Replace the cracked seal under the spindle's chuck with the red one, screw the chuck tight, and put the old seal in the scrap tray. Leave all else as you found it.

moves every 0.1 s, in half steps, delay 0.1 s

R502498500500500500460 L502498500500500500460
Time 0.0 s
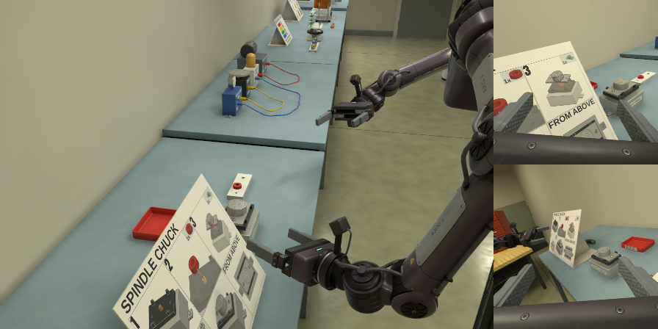C527 R562622556434507425428522566110e677576601 L510635435432507573572526565110e581558374

R505500511502502496460 L503494506498500500460
R507500529507504491460 L504488517498500500460
R513500556512506481500 L505480531496502498500
R520500582517510470500 L507470547492504495460
R524502603522516464461 L510464557491504493471e433442511
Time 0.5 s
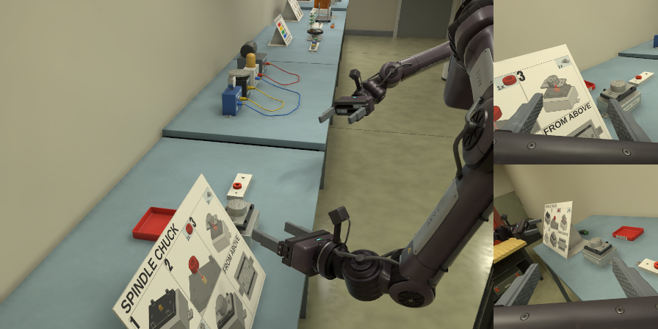C527 R563622565433520429433526570087e679571604 L510631440433510573573526563077e578555374

R525502611524520462500 L510462561491504493500e426440521
R525500613524522462500 L510460561491504493500
R525498615524524464500 L510460559491504493500
R527500615525526466500 L512462560491504493500e451450531
R526498617525528468500 L510460561492506495500e461450528
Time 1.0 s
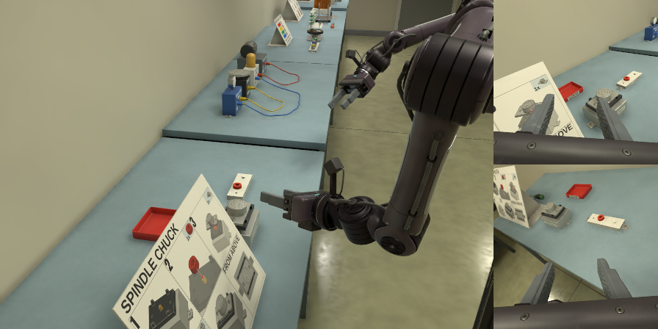C527 R570623596434558452460528588055e683552609 L513621457436522574577527558056e559538380

R528498617527530469500 L510460561493506493500
R529496615527532471500 L510460559491504493500
R527494613526532477500 L510462559491504493500
R525496609526530479500 L510464557492506495500
R521496589524526484500 L508468545494506495500
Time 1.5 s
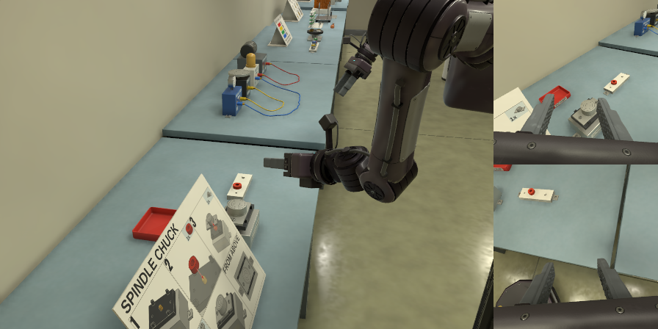C527 R578622629444582488494510599055e684544610 L515611474441532574581527552056e549524389

R516496558517518490500 L507478529496502496500e486470523
R511496529509510493500 L505488515498502498500
R503496508
R500498498502502500500 L500498498500500500500
hold
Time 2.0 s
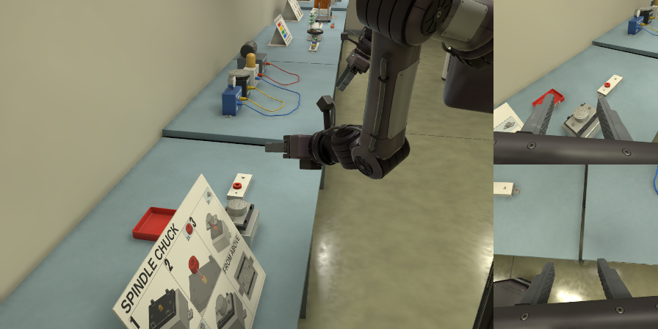C527 R580622641450587503507500600055e683546611 L516607481444535575583526550056e547517393

hold
hold
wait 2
R504498496 L504498496
hold
hold
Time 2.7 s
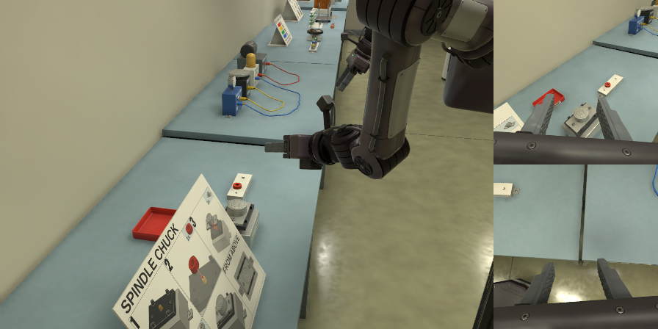C527 R580622641450587504507500600055e683545610 L516607480444536575583526550056e547517393

hold
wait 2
L500498498
Le505500494
L498496500
L496494502e507498491
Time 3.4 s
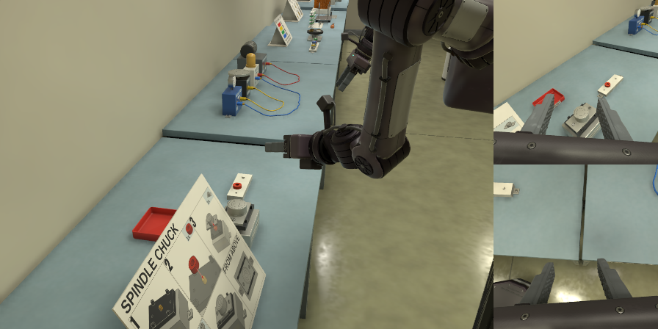C527 R581622641450587504507500600055e683545610 L516606480444536575583526550056e547517393

L496494502500502498500e513498487
L496494504e516498483
L496494504502502496500e516500485
L495492506502502496500e516500485
L493492507502502496500e518502482
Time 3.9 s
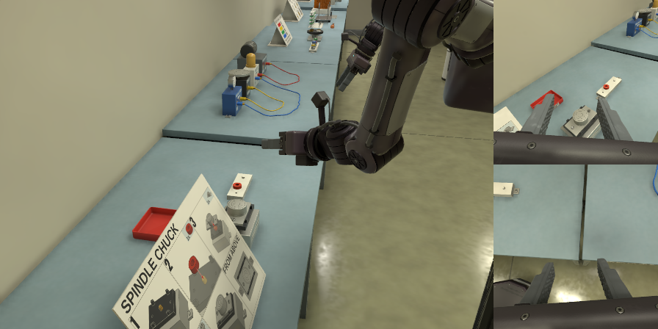C527 R581622641450587504507500600055e683545610 L514605482446536576584524549056e550517390

L495490508502502496500e520506482
L495490510502504496500e520506480
L495488514503504494500e520508482
L495488514503504494500e520512482
L498488516503504492500e520516482
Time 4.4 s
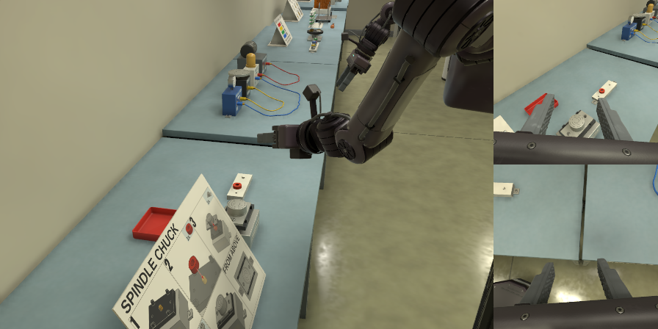C527 R581622641450587504507500600055e683545610 L512602486449537578586519547056e556518385

L500486518503506492500e520518482
L500484522503506492500e518522484
L502484524503506490500e516524483
L505482527503508490500e513530487
L505482529503510490500e509526487
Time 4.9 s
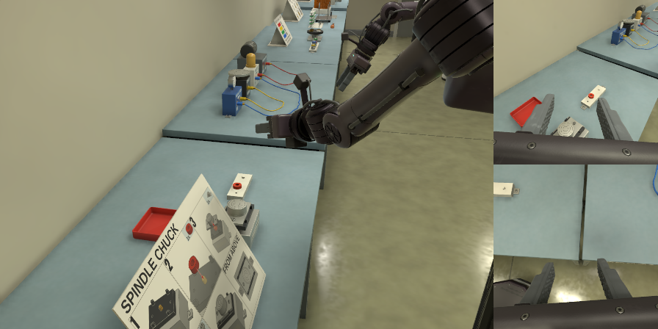C527 R581622641450587504507500600055e683545610 L512598492457538582590510542056e561523380

L507480529503510490500e505530492
L511478531501510490500e503532494
L513478531501512490500e498532498
L517476532499514490500e494532501
L519474532497514490500e490530503
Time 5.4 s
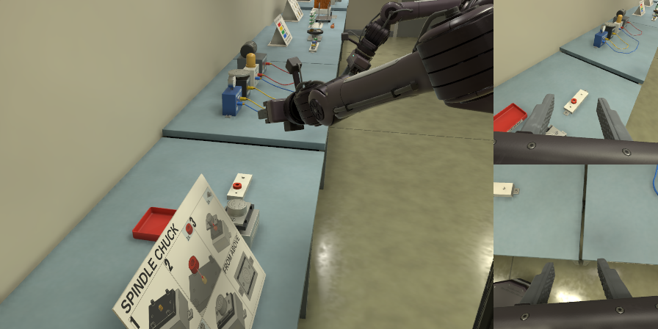C527 R581622641450587504507500600055e683545610 L514593501470541586595501533056e562531378

L521474530497514492500e487526507
L521476528497514492500e485526509
L521474526495514493500e481528512
L522474522493514493500e479524512
L524474519490514495500e477518514
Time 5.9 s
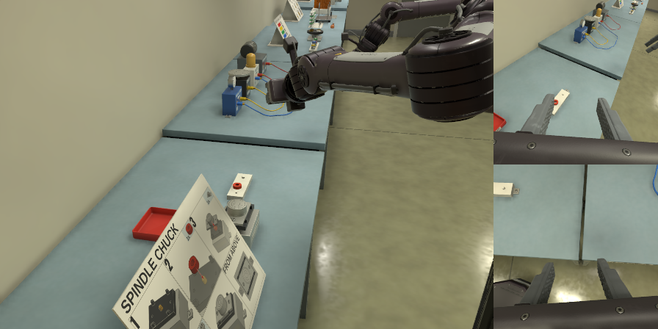C527 R581622641450587504507500600055e683545610 L520586510485546587598495520056e559537380

L523476514490512497500e474514516
L523476512488512497500e472508517
L521476508486512497500e472502519
L518478504486510499500e472498519
L516480500486508499500e476496518
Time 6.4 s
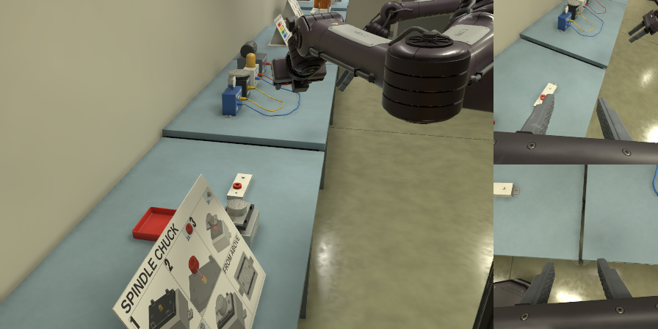C527 R581622641450587504507500600055e683545610 L525580514497556582599493509056e553539384

L514480497486506501500e476490518
L513480493486506503500
L511482491486506503500
L507484489486504501500e482488518
L505484488486502503500e482482518
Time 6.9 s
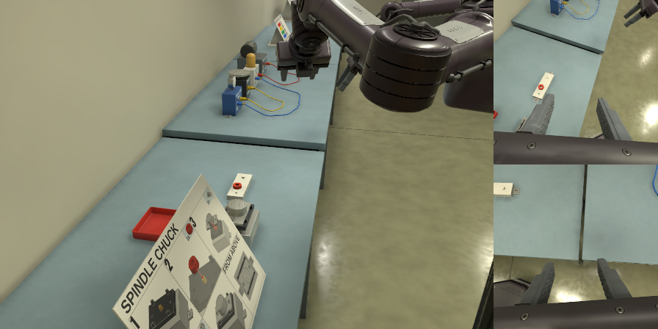C527 R581622641450587504507500600055e683545610 L529575513501567574600495504056e548537389

L503484486488500503500e486484515
L503486486488500503500e486484515
L503488486490500503500
R502498496 L503488488490500503500
L501490488492500503500
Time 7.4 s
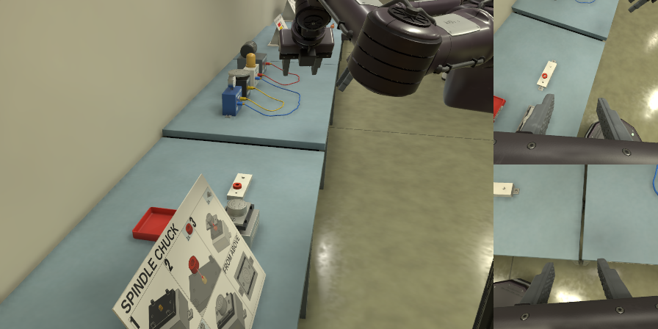C527 R581622641450587504507500600055e683545610 L529571510499575566600498504056e545533392

L499492490494498501500
L501492492496498502500
L503494492496500502500e495490508
Le498490504
hold
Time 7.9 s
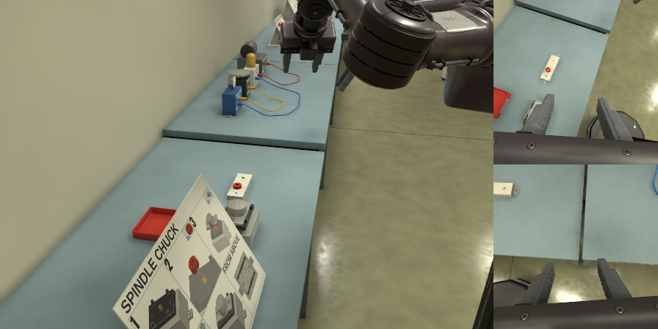C527 R581622641450587504507500600055e683545610 L529570508497579561600500505056e543531394

hold
hold
B501500504
B502500511
B504500518
L498500496 B506501526
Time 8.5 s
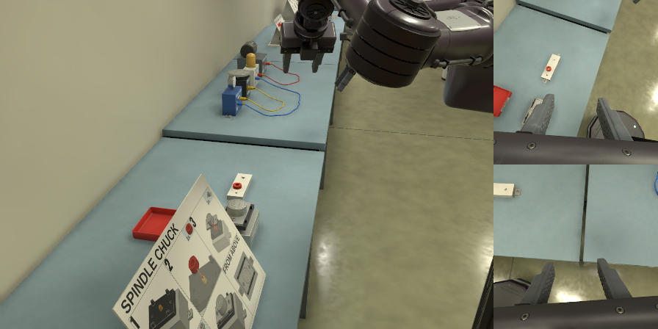C527 R578622640450587503506500600055e681545611 L529569507496579561600500507056e544530392

B508501533
B509501540
B510501546
B512501552
B513501558
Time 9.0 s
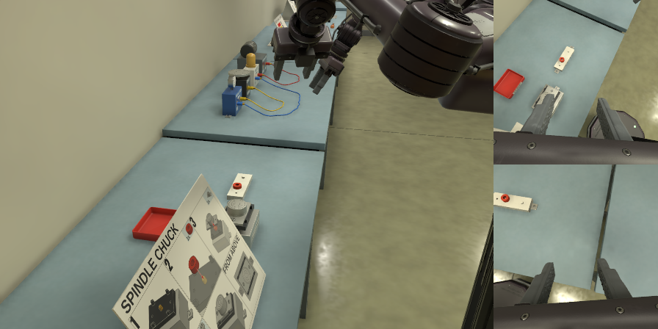C527 R553622631450587496492500600055e659545617 L522570493488579560598500520056e554530381

B514502563
B515502568
B516502571
B517502574
B518502577
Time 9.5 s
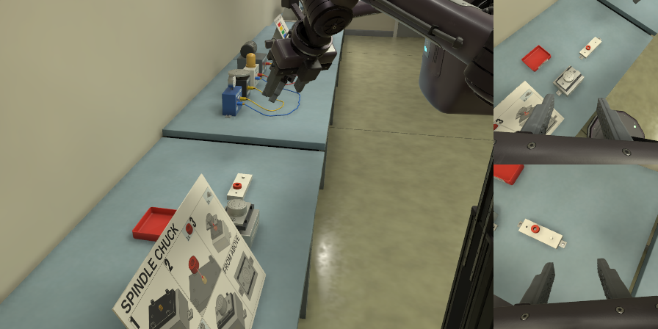C527 R511622607453587484467500594055e618545620 L516570465473579555590500544056e574530365

B518502580
B518502581
B518503581
B518503581
B518502580
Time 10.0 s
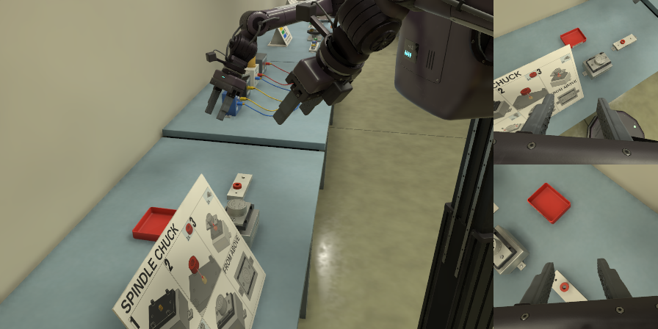C527 R470622564460587470440500580055e568545608 L518570430458579544572500569056e604530353

B518502578
B517502576
B516502573
B516502570
B515502565
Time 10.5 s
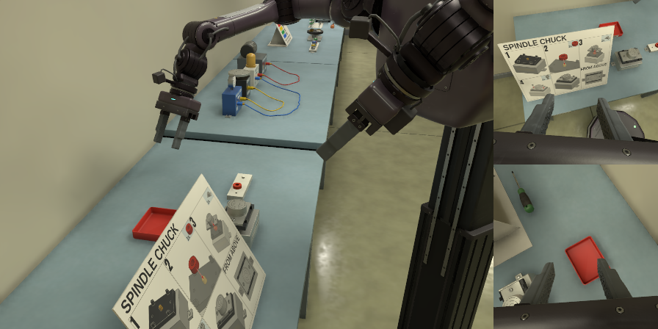C527 R445622512471587459419500558055e524545584 L530570399446579530548500588056e636530351

B514502560
B512501555
B511501550
B510501543
B508501536
